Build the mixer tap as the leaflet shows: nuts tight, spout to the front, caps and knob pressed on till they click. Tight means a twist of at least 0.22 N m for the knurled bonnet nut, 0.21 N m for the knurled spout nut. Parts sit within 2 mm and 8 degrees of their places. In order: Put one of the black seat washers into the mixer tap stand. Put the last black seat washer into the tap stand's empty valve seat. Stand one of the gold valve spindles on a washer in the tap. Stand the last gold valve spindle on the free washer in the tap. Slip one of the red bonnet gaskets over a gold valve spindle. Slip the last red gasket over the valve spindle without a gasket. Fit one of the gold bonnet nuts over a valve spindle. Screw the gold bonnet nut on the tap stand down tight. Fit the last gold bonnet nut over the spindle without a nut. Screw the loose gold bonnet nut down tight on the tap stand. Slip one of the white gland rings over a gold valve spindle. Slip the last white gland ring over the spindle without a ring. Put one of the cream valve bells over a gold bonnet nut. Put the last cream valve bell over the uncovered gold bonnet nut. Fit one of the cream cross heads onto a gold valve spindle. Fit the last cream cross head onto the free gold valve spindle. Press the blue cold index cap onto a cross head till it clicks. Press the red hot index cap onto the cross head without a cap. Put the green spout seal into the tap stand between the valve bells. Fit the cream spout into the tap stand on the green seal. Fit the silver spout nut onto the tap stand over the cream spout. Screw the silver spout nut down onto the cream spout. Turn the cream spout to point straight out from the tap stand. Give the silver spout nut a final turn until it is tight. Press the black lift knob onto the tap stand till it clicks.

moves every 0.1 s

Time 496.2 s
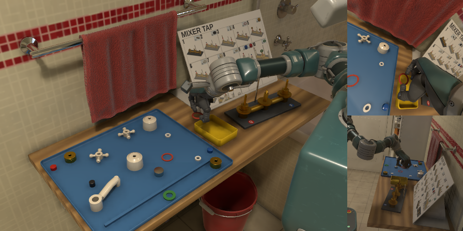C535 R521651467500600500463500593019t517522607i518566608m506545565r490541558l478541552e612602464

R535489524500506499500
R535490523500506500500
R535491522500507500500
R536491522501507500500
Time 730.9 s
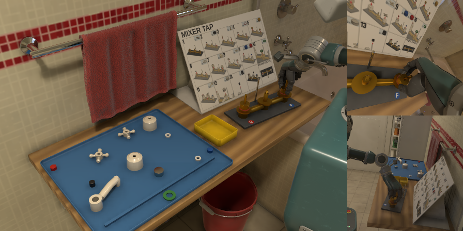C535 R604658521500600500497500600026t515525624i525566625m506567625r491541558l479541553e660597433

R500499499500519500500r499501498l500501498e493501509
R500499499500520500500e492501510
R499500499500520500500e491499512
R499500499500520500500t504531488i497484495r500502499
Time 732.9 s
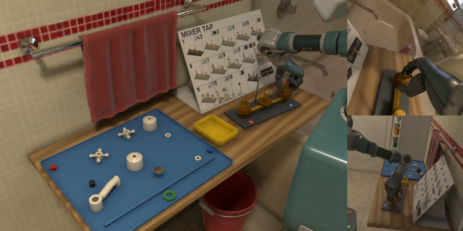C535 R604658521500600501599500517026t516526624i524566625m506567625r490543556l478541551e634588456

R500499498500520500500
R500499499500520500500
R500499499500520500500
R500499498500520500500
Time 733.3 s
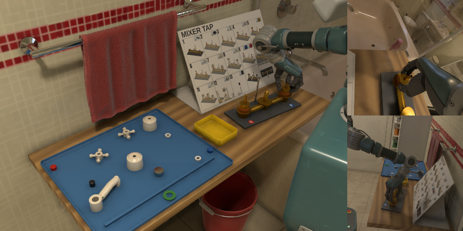C535 R604658521500600500599500489026t516526624i524566625m506567625r490543556l478541551e628588460

R500499498500520500500
R500499498500520500500
R500499498500520501500
R500499498500520501500
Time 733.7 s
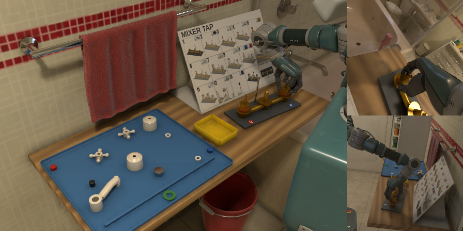C535 R604658521500600500592500461026t515526624i525566625m506567625r490543556l478541551e622588462

R500499498500519500500
R500499498500516500500
R500499498500512500500
R500499498500508500500
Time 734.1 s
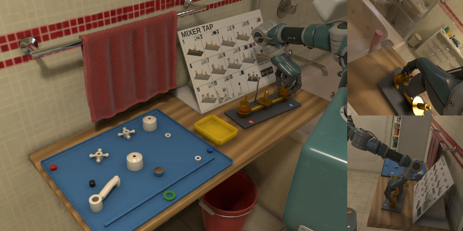C535 R604658521500600500582500443026t514526624i525566625m506567625r490543556l478541551e618588463

hold
hold
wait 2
R500499497500501500500t507531489i496483494
hold
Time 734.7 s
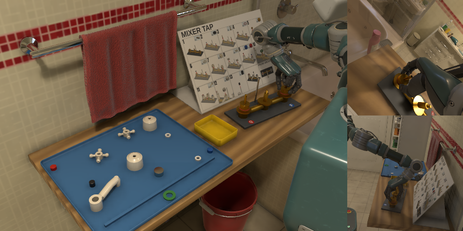C535 R604658521500600500581500441026t514526624i524566625m506567625r490543556l478541551e617589464

hold
R500499497500502501500
R500499497500504501500
R500499497500508500500
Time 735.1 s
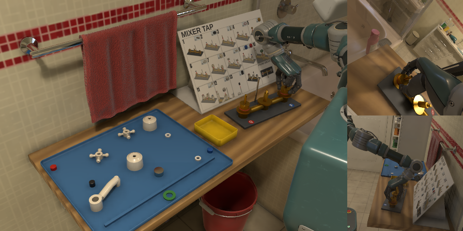C535 R604658521500600500579500438026t514525624i524566625m506567625r490543556l478541551e617589464

R500499497500511500500t508532488
R500499497500512500500
R500499497500512500500
R499499497500512500500
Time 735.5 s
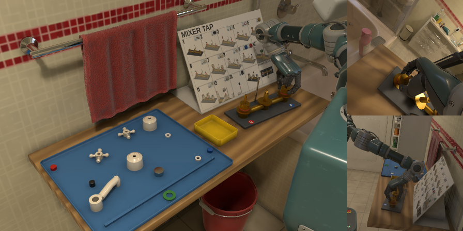C535 R604658521500600500568500427026t513525624i524566625m506567625r490543556l478541551e614589465

R499499497500513500500
R499499497500513500500
R499499497500513501500t511532488
R499499497500513501500
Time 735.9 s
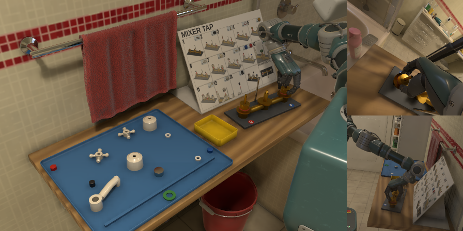C535 R604658521500600500554500416026t511525624i524566625m507567625r490543556l478541551e611591465

R499499497500513500500t514532488
R499499497501513500500
R500499497501513500500
R501499498500513500500
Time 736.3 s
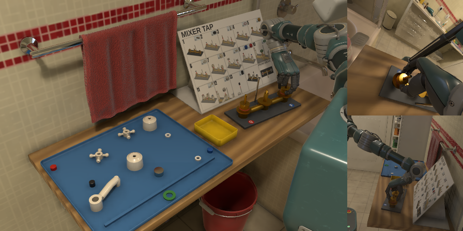C535 R603658521500600500540500408025t511526624i524567625m506566625r490543556l478541551e609592466

R501499498500512500500
R501499498500510500500t515531488i497481493
R502498498501507501500
R501498498501505500500t517531488
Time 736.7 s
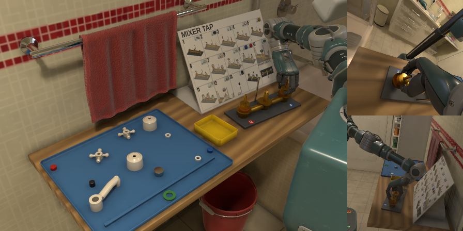C535 R604658521500600500529500404025t510526624i524567625m506566625r490543556l478541551e606593466

hold
Rt518532488
hold
hold
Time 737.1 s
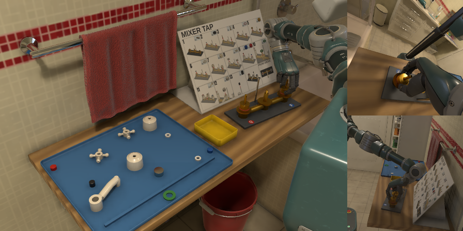C535 R604658521500600500528500404026t518526624i524567625m506566625r490543556l478541551e607593466

hold
Rt508531488
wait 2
Rt506526492i497484496m500489496
Rt502510498i499494499m500496499
Rt500499500i500501500m500501500
hold
Rt501498500i500502500m500501500
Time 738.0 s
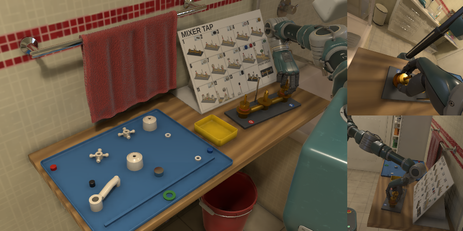C535 R604658521500600500528500404030t518524625i525569626m506569626r490543556l478541551e607593466

Rt501498500i500502500m500501500
R501499497500500500500t500494500i499504500m500504500r500499501l500500501
Rt498492499i499510499m500510499r500498504l500499503
Rt497494500i499507500l501497504
Ri500504500m500505500r500499507l501498505
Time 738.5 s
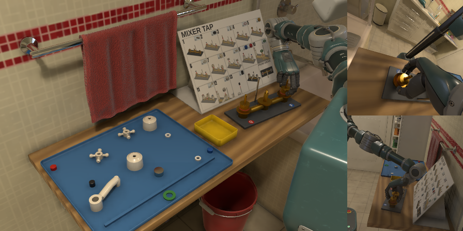C535 R604658521500600500527500404046t517516624i524577625m506577625r490541559l478540553e606593466

Rm500500501r500499505l500499503
Ri500499500m500499500r500500504l500500502
Rt499501500m500499500r500500502l500500502
Rr500500502
Rl500500502
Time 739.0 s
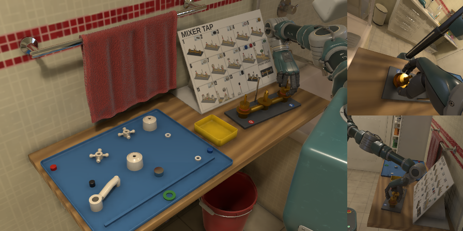C535 R604658521500600500528500404046t515516625i524577626m506577625r490540565l479539559e606593466

Rl500500502
Rr500500501
R500499496
R500499495
hold
R501498496
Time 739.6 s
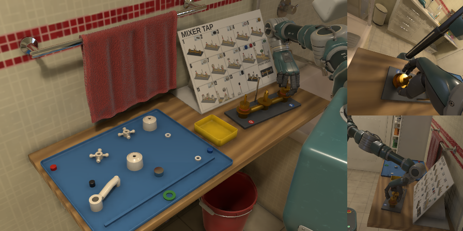C535 R604658520500600500528500404046t515516625i524577626m506577625r490540566l479539560e608593466

hold
hold
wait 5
R500499497500497500500
R500499498500493500500
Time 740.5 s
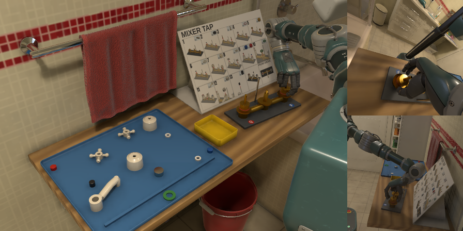C535 R604658520500600500529500404046t515516625i524577626m506577625r490540566l479539560e608593466

R500499498500489500500
R499499497500485500500
R500499497500480500500
R500498497500477500500
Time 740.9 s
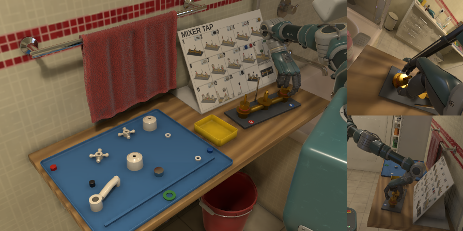C535 R604658520500600500548500412046t515516625i524577626m506577625r490540566l479539560e610591465

R500499497500477500500
R500499498501477500500
R501499498501480500500
R500499498500484500500
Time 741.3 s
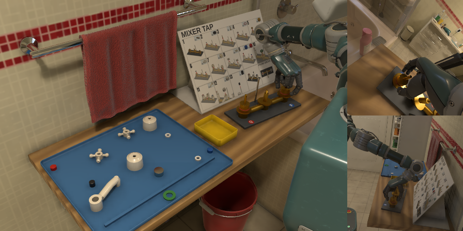C535 R604658520500600500573500432046t515516625i524577626m506577625r490540566l479539560e616590464

R500499499500489500500
R500499499500492500500
hold
hold
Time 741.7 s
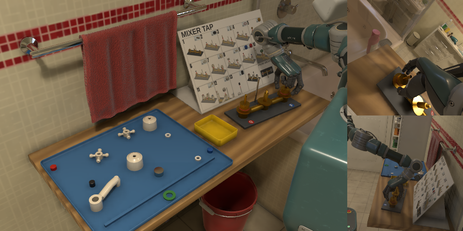C535 R604658520500600500581500441046t515516625i524577626m506577625r490540566l479539560e618589463

R500499498500500500500
Rt500505500i500495500m500495500
hold
Rt500505500i500494500m500495500
Rt500504500i500494500m500495500
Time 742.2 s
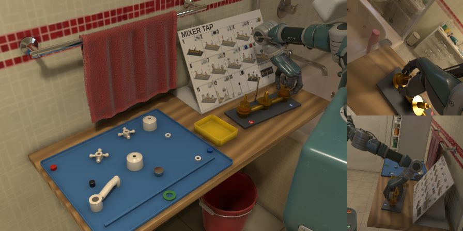C535 R604658520500600500581500441037t515521625i524572626m506573625r490540566l479539560e618589463

Rt500504500i500494500m500495500
Rt500505500i500494500m500495500
Rt500500499i500499500m500495500
Rm500495500
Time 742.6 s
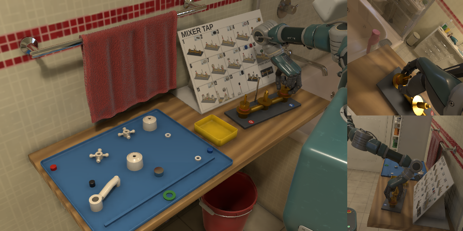C535 R604658520500600500581500441030t515522625i524568626m506567626r490540566l479539560e618589463

Rt500507499i499495499m500498499
Rt501521496i499489497m500493497r500500497l500500498
Rt502528492i498486496m500490495l501500497
Rt502526492r500500497
Ri498486496m500489496r500500497l501501497
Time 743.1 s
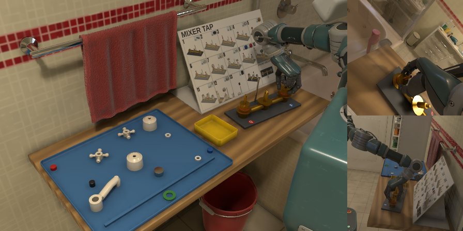C535 R604658520500600500581500441026t515525624i524567626m506566625r490540563l479539557e618589464

Rr500500497
Rr500500497l500500498
Rt502528491i498484495m499487495r500500497l500500498
Rt503531489i497482494m499486494l500500498
R501499500t503534487i497481494m499484493r500501497l500501498
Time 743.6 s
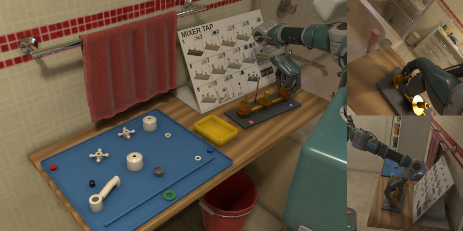C535 R604658520500600500581500441026t515525624i525566626m506565625r490540559l479540554e618589463

Rm500485493l500501498
hold
Rr499501499l500501499
hold
hold
Rr500501499
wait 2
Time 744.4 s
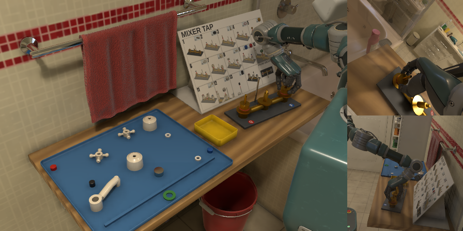C535 R604658520500600500581500441026t515525624i525566626m506566625r490543556l478541551e617589464

hold
R501499499501501500500
R502499500501503500500
R502499500500506500500
R501499500500509500500
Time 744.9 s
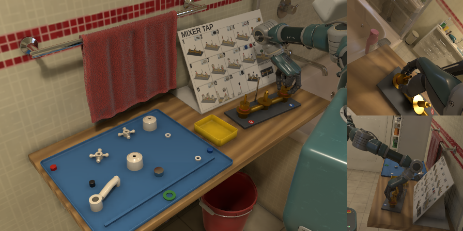C535 R604658521500600500578500437026t514525624i525566626m506566625r490543556l478541551e617589464

R501500499501510500500
R501500499501510500500t507534487
R501500499500510500500
R500500498500510500500
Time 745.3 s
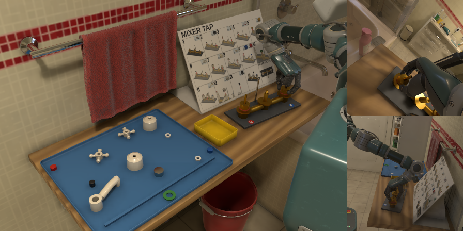C535 R604658521500600500568500427025t511526624i525565626m507567625r490543556l478541551e614590465

R500500498500508500500
R500500498500506500500t512534487m498483492
hold
R500500498501502500500
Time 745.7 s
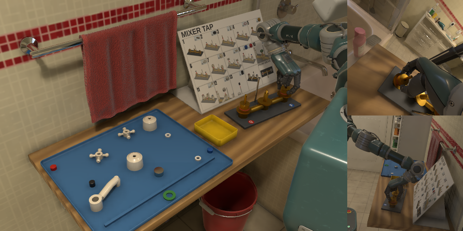C535 R604658521500600500562500422025t510526624i526565626m505566625r490543556l478541551e612591465

Rt514534487i495482493m500483493
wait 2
Rt515534486
hold
Rt516535486
hold
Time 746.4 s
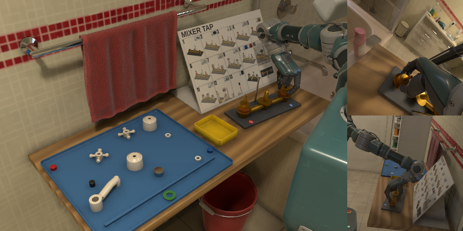C535 R604658521500600500562500422025t512525624i524565625m506566625r490543556l478541551e613591465

hold
R500499498500503500500
R500499498500505500500
R500499498500507500500
R500499498500510501500
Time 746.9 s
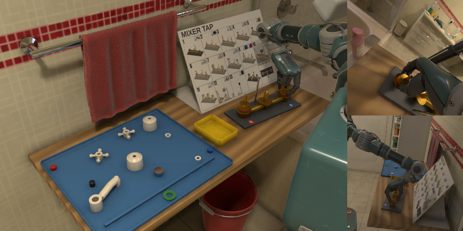C535 R604658521500600500559500419026t512525624i524565625m506566625r490543556l478541551e612591465

R500499498500511500500
R500499497500511500500t516535485i497481493
R500499497501510500500
R500499498501508500500
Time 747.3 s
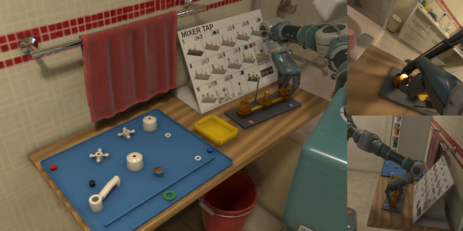C535 R604658521500600500548500412026t512525624i525565625m506567625r490543556l478541551e610592466

R501499498500505500500
hold
hold
Rt517536486i496480493
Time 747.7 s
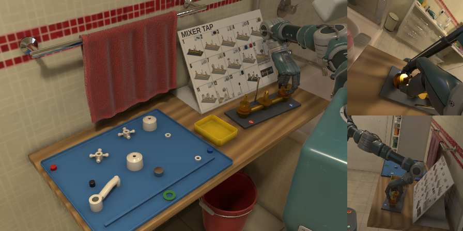C535 R604658521500600500545499411026t512525624i525565625m507567625r490543556l478541551e609592466

hold
hold
Rt508534486m499482492
Rt489521491i498486495m500485494
